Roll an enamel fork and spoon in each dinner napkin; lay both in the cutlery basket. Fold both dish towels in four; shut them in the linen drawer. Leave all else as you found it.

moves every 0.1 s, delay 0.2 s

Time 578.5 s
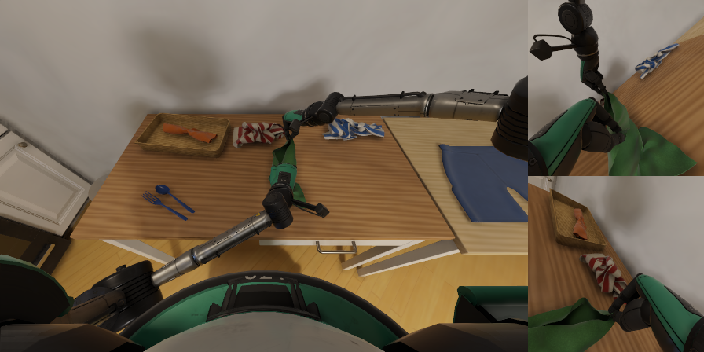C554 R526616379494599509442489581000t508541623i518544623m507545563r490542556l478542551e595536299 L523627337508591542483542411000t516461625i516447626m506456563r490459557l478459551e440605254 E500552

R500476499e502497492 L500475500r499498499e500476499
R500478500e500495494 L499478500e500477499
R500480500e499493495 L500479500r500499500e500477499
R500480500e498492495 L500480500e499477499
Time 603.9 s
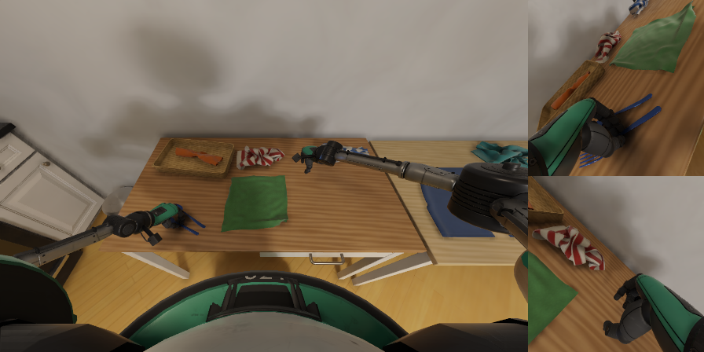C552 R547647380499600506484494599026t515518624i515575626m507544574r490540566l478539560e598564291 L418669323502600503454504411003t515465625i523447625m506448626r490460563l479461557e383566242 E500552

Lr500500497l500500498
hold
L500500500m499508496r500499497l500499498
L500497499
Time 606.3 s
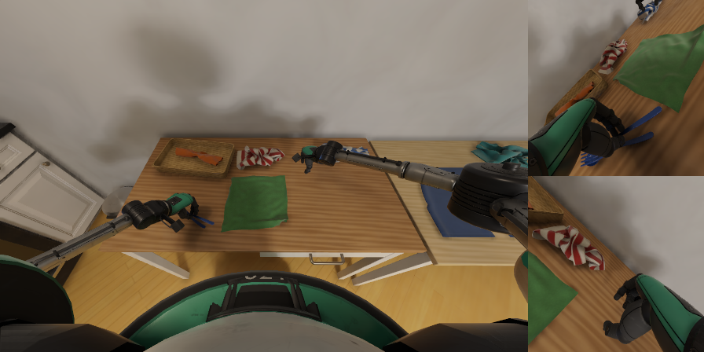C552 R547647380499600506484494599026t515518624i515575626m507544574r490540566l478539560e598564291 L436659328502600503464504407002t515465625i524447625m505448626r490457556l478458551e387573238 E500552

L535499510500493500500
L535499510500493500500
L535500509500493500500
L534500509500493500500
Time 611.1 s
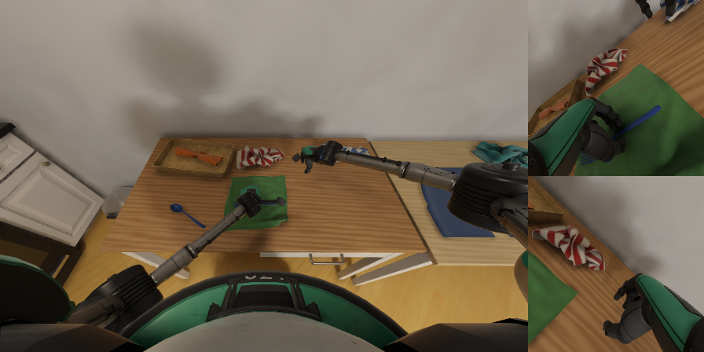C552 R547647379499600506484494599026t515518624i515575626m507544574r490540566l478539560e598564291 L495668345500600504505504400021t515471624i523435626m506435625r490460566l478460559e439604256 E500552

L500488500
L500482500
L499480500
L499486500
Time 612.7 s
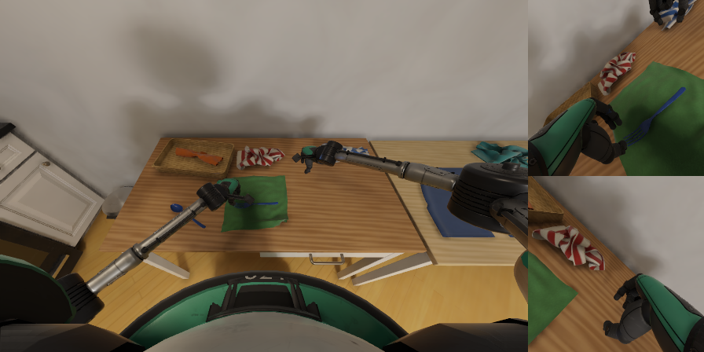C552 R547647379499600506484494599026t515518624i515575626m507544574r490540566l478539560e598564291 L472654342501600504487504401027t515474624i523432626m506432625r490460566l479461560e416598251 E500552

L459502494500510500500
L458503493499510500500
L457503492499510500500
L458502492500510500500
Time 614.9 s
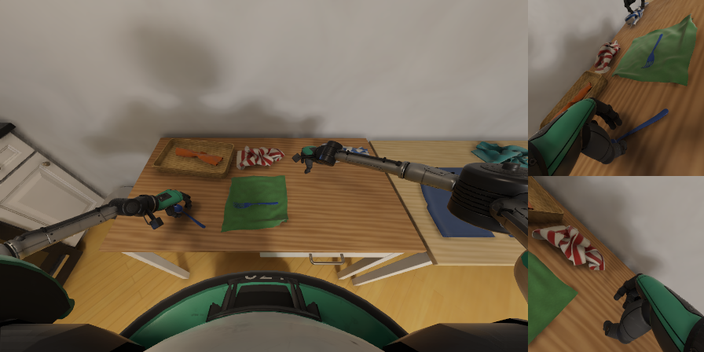C552 R547647379499600506484494599026t515518624i515575626m507544574r490540566l478539560e598564291 L422663332502600503446504416027t515474624i523432626m506432625r490460566l479461560e384567247 E500552

L502510500
L501509500
L501506500
hold
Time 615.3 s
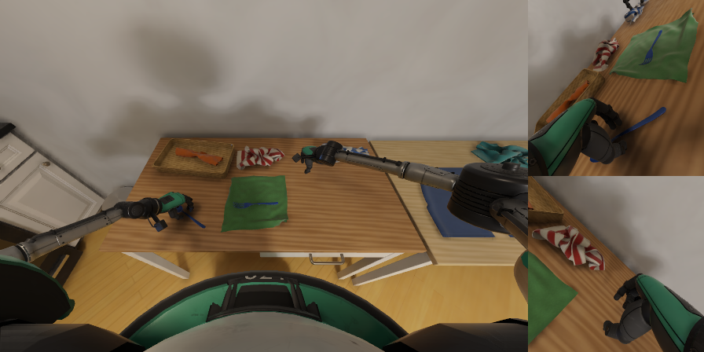C552 R547647379499600506484494599026t515518624i515575626m507544574r490540566l478539560e598564291 L423667332502600503447504415027t515474624i523432626m506432625r490460566l479461560e386570248 E500552

hold
hold
Lt500494500i500506500m500505500
hold
Li500507500m500505500
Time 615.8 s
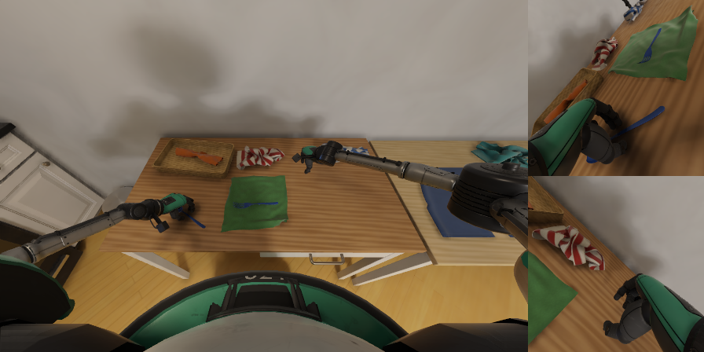C552 R547647379499600506484494599026t515518624i515575626m507544574r490540566l478539560e598564291 L423668332502600503447504415027t515474624i523432626m506432625r490460566l479461560e387571248 E500552

Lt500496500i500507500m500505500
Lt500496500i500507500m500505500
Lt500496500i500507499m500505500
Lt500496500i500507499m500505500
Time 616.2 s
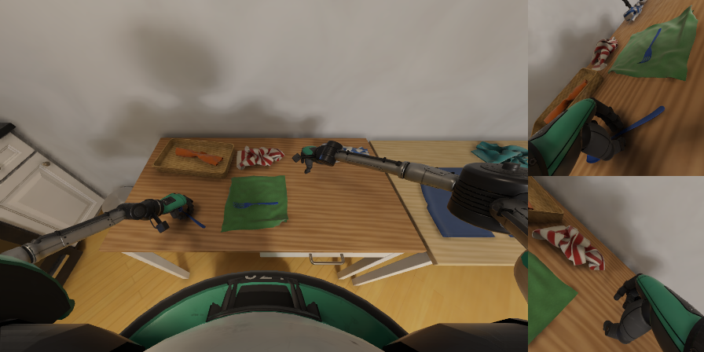C552 R547647379499600506484494599026t515518624i515575626m507544574r490540566l478539560e598564291 L423668332502600503447504415014t515468624i523440626m506438625r490460566l479461560e387571248 E500552

Lt500496500m500505500
Lt499500500i500501500m500505500
Lt500498499i500502499m500501499
Lt501493498i499504499m500502499r500500499l500500499
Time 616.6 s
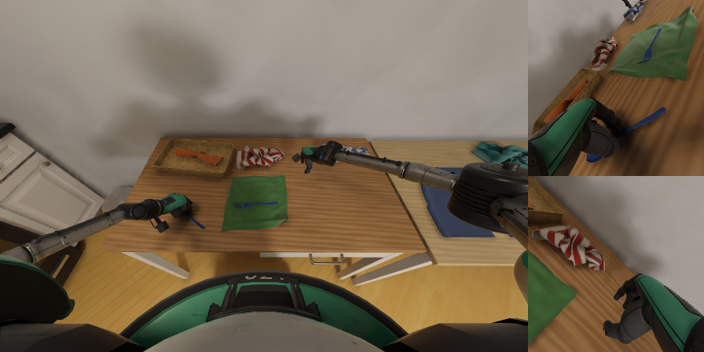C552 R547647379499600506484494599026t515518624i515575626m507544574r490540566l478539560e598564291 L423668332502600503447504415004t515465625i524447626m506444626r490460566l479461560e387571248 E500552

Lt501487496i498507498m500503498r500500497l500500498
Lt502485495i498508497m499506497l501500497
Lr500500497
Lt501490496r500500497l501499497
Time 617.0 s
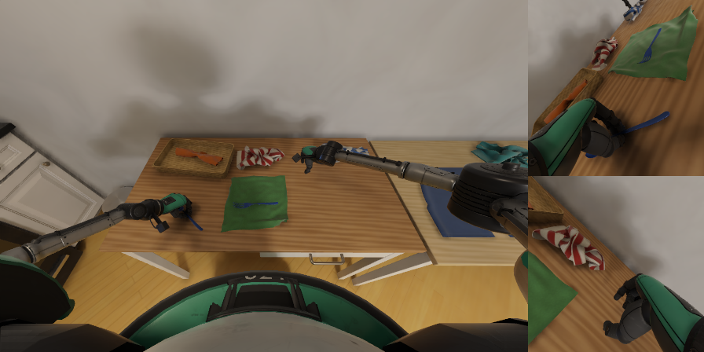C552 R547647379499600506484494599026t515518624i515575626m507544574r490540566l478539560e598564291 L423668332502600503447504415000t515462624i524448626m507446625r490460565l479461559e387571248 E500552

Lr500500497
Lt501491497r500500497l500500498
Li498506498r500500497l500500498
Ll500500498
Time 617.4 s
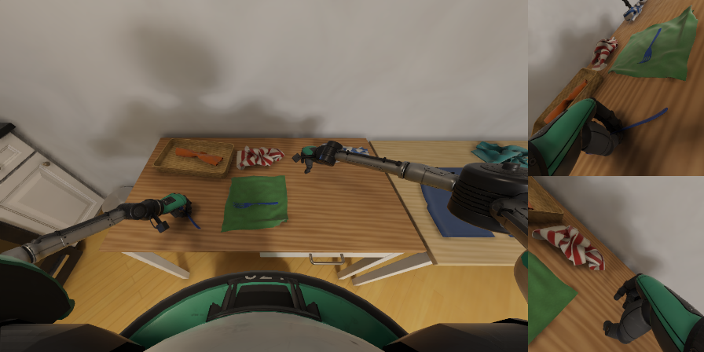C552 R547647379499600506484494599026t515518624i515575626m507544574r490540566l478539560e598564291 L423668332502600503447504415000t515457622i523450625m506449623r490460561l479460555e387571248 E500552

L500497500r500499497l500499498
L500493500
L499491500l500499499
L500490500t501493498i499505498m500502499r499499499l500499499
L500490499t501497499i500503499m501500500
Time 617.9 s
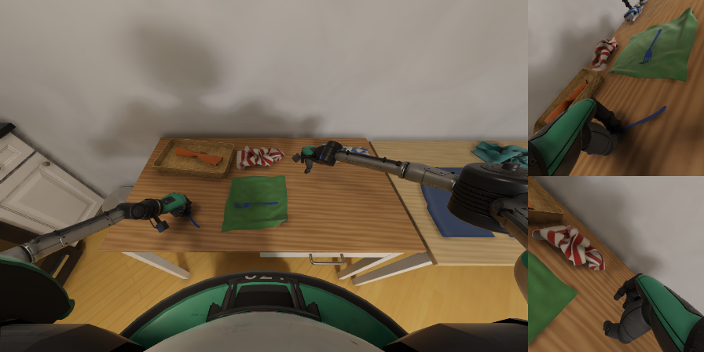C552 R547647379499600506484494599026t515518624i515575626m507544574r490540566l478539560e598564291 L424667332502600503447504415000t515457623i523450625m506449623r490460558l479460552e386570248 E500552

L500489499t501499500i500502499r500498499l500499499
L500492500r500498500l500499500
Lt501498499i499503499l500500501
Lr500500501
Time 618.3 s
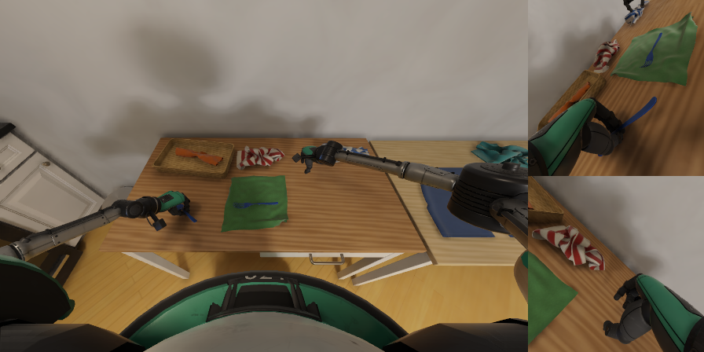C552 R547647379499600506484494599026t515518624i515575626m507544574r490540566l478539560e598564291 L423663332502600503447504415000t515458623i524450625m506448624r490459557l478459551e385567247 E500552

L501499500
hold
hold
L500503499
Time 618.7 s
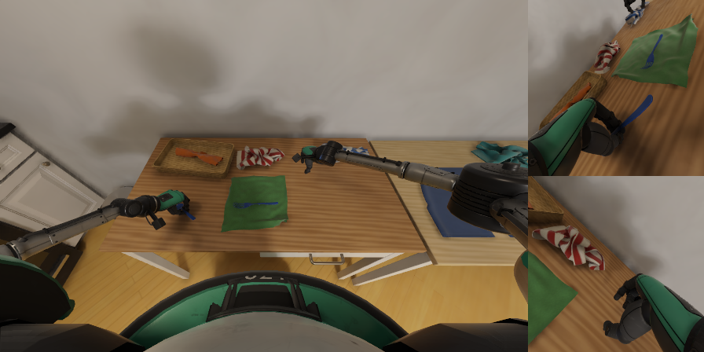C552 R547647379499600506484494599026t515518624i515575626m507544574r490540566l478539560e598564291 L424662332502600503447504415000t515459623i524450625m507448624r490458557l478459552e384567247 E500552

L500506499
L500508500
L500508501
L501508500
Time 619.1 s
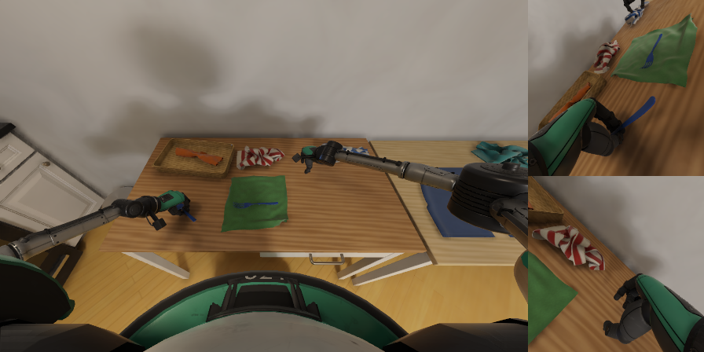C552 R547647380499600506484494599026t515518624i515575626m507544574r490540566l478539560e598564291 L424664332502600503447504415000t515459623i524450625m507448624r490458557l478459552e385568247 E500552

L501508500
L500508500
L499507500
L499505500
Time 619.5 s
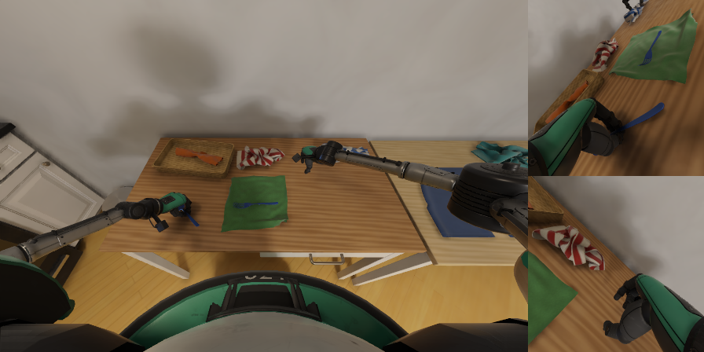C552 R547647379499600506484494599026t515518624i515575626m507544574r490540566l478539560e598564291 L424667332502600503447504415000t515459623i524450625m507449624r490458557l478459552e386570248 E500552

hold
hold
hold
Lt500499500i500501500m500499501r500500501l501501501
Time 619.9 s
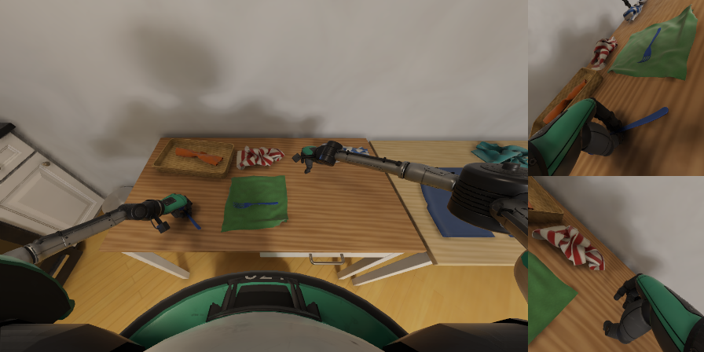C552 R547647379499600506484494599026t515518624i515575626m507544574r490540566l478539560e598564291 L424669332503600503447504415000t515459623i524450625m507449624r490458557l478459552e387571248 E500552

Lt500505501i501493501m500493501r500502503l501501504
Lt500513501i502486501m500486501r500502506l500501504
Lt500515501i501484501m500485501r500501504
Li499487500l501502503
Lt500505500i499494499r500500502l501501503
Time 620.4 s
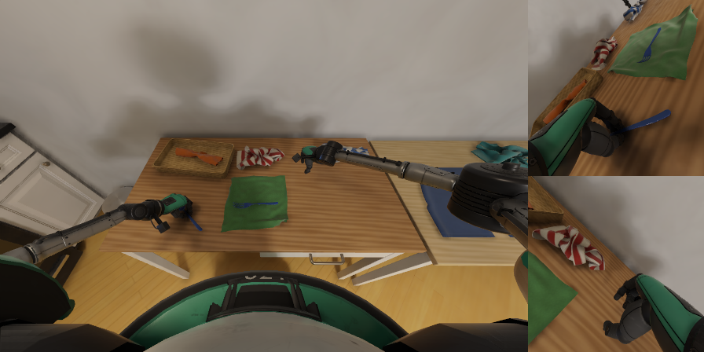C552 R547647379499600506484494599026t515518624i515575626m507544574r490540566l478539560e598564291 L424669332502600503447504415005t515464624i524445626m507442625r490459561l479460555e387571248 E500552

Li499498499
Lr500500502
Lr500500502l500500501
hold
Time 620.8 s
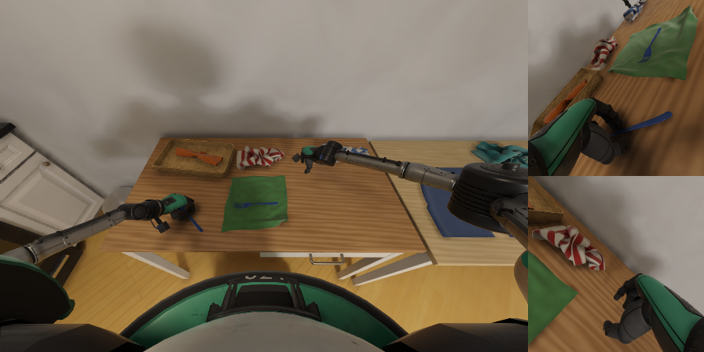C552 R547647379499600506484494599026t515518624i515575626m507544574r490540566l478539560e598564291 L424669332502600503447504415027t515474624i524433625m507432626r490460564l479461559e387571248 E500552

hold
hold
hold
Lt500501501
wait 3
L500499499501503501500
L500498499502506502500
L500497500503508503500
L500496501503508503500
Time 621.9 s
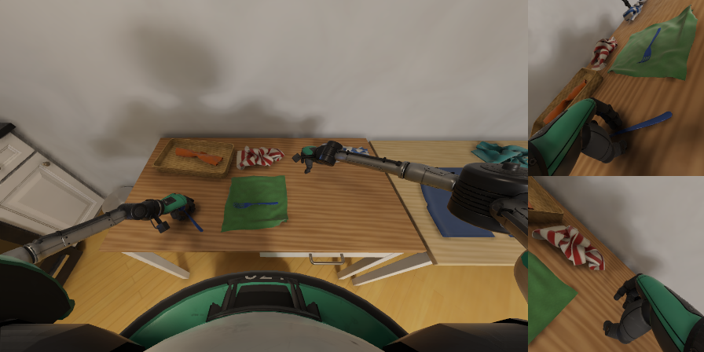C552 R547647380499600506484494599026t515518624i515575626m507544574r490540566l478539560e598564291 L424669332502600504446504416027t515474625i524432625m507432626r490460566l479461560e387571248 E500552

L500496500503508503500
L500496500502507503500
L500498500501505502500t500500499
hold
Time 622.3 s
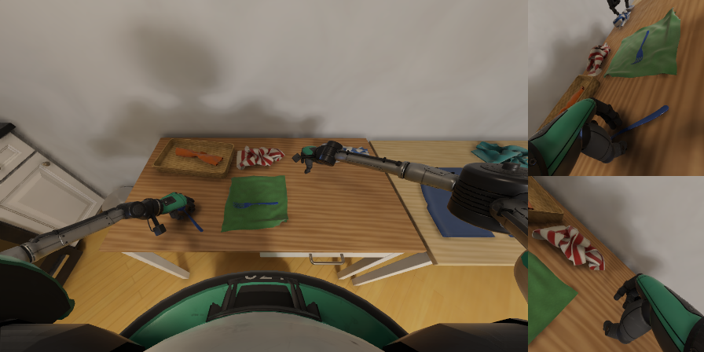C552 R547647379499600506484494599026t515518624i515575626m507544574r490540566l478539560e598564291 L423668332498600508436505423027t515475625i524432625m507432626r490460566l479461560e386570248 E500552

hold
hold
Lt500498500i500503500m500504500
Lt500496501i500505500m500506500
Li500505500
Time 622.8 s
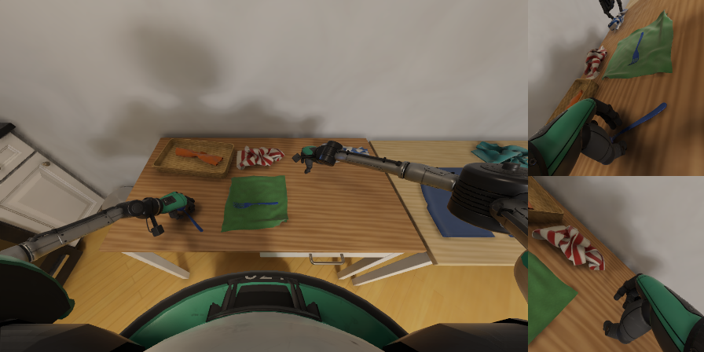C552 R547647379499600506484494599026t515518624i515575626m507544574r490540566l478539560e598564291 L423667332497600509433504426027t515475624i524432625m507432626r490460566l479461560e386570248 E500552

Lt500496500i500505500m500506500
Lt500494500i500505500m500506500
Lt500494500i500505500m500506500
Lt500495500i500506500m500506500
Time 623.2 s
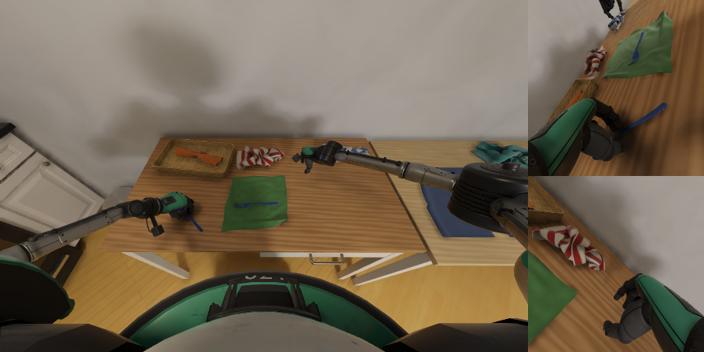C552 R547647379499600506484494599026t515518624i515575626m507544574r490540566l478539560e598564291 L423667332497600509433504426018t515471625i524438626m507438626r490460566l479461560e386570248 E500552

Lt500494500i500506500m500506500
Lt500494500i500506500m500506500
Lt500498499i500503499m500502499
Lt501493497i499503498m499503497r500500499l500500499
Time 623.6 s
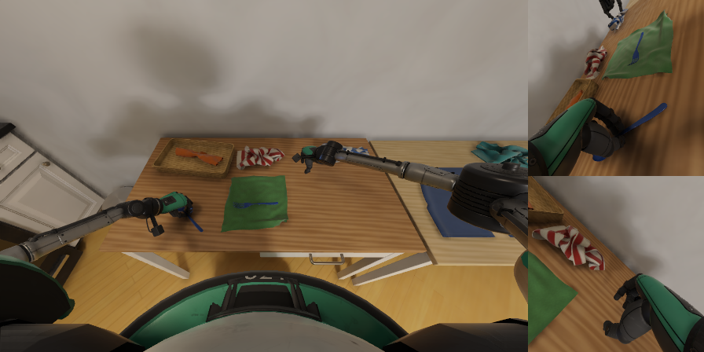C552 R547647379499600506484494599026t515518624i515575626m507544574r490540566l478539560e598564291 L423667332497600509433504426005t515465625i524445626m507445626r490460566l479461560e386570248 E500552

Lt501487495i498504497m499505496r500500497l501500497
Lt502484494i498505497m499507496
Lt501486495r500500497
Lr500500497l501500497
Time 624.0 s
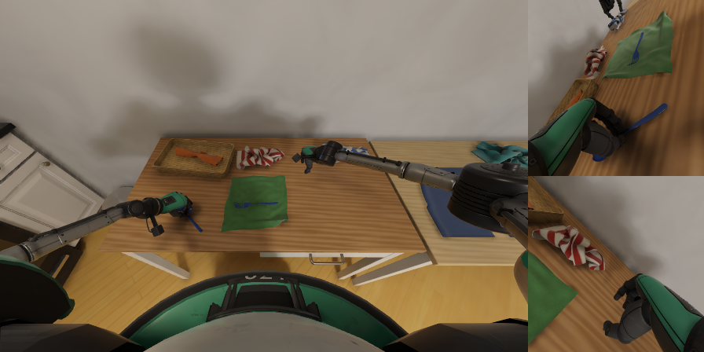C552 R547647379499600506484494599026t515518624i515575626m507544574r490540566l478539560e598564291 L423667332497600509433504426002t515463624i524446625m506447625r490460565l479461559e386570248 E500552

Li499505499
Lt501490497i500503500r500500497
L500500500t501495498i500500501m500504498l500499498
L500497500
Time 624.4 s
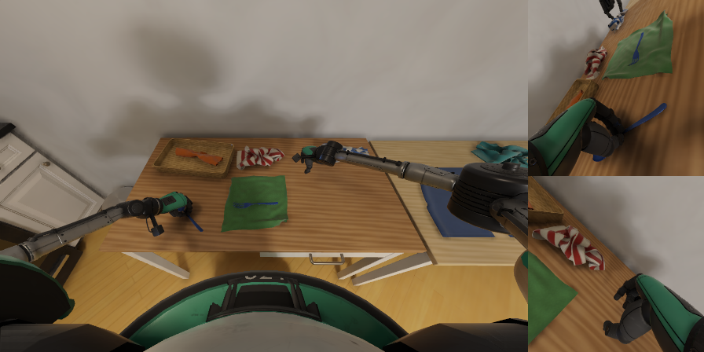C552 R547647380499600506484494599026t515518624i515575626m507544574r490540566l478539560e598564291 L423667332497600509433504426000t515461624i523448624m506447625r490460561l480461555e386570248 E500552

L500495499t500496499m500502500r499498500l499499500
L499492500i500502499
L499490500t500496499m499502499
L500489500t501495499i500503499m499503499
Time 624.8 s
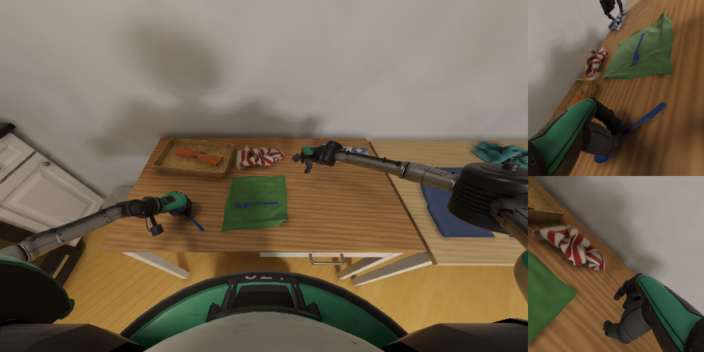C552 R547647379499600506484494599026t515518624i515575626m507544574r490540566l478539560e598564291 L423666332497600509433504426000t515459623i523447625m506449624r490460559l479460553e386569248 E500552

L500490500t501493498i499503499m500503498r500500499l501499499
L500493500t501493498i499504499m500504499r500500498
Lt501492497i499505498m500504498r500499498l500499498
L500500500t501491497m499505498r500499498
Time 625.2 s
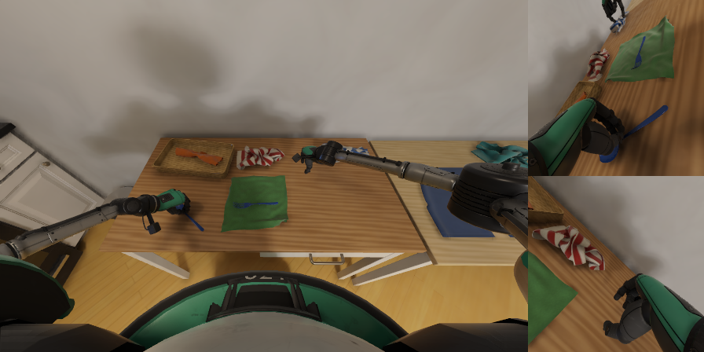C552 R547647380499600506484494599026t515518624i515575626m507544574r490540566l478539560e598564291 L423662332497600509433504426000t515458623i523448625m506450624r490458560l478460554e384566247 E500552

Lt501490496i499506498r500499498
Li499505498l500500499
L500501500500498500500t501497498i499500499m500499499r500501501l501501501
L500502500500496500500t500508501i501491501m501490501r500502504l501502503e499498502
